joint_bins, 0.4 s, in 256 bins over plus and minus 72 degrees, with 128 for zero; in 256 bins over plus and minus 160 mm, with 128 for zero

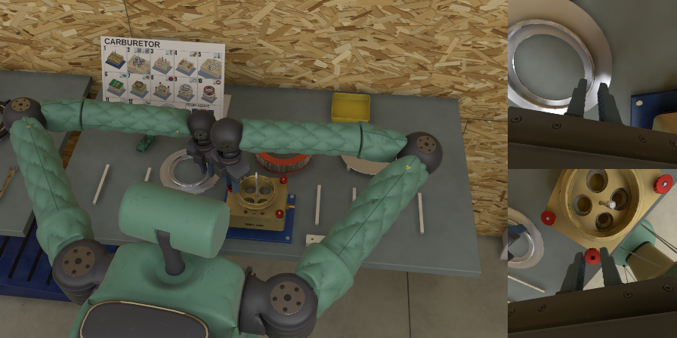R joints 97 33 -79 135 104 -97 -39, 469 -17 173, 1 -1 -100, -61 -79 0, 24. L joints 98 43 -100 124 -88 83 -118, 618 105 37, -1 0 -100, -30 -95 1, 18. Torso joints 527. Base. Camera -575 -334 1512, 63 15 -76, 21 -98 -2

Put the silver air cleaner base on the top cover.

125 125 127 135 126 130 119 1 128 128 128 128 128 128 128 42 128 128 128 128
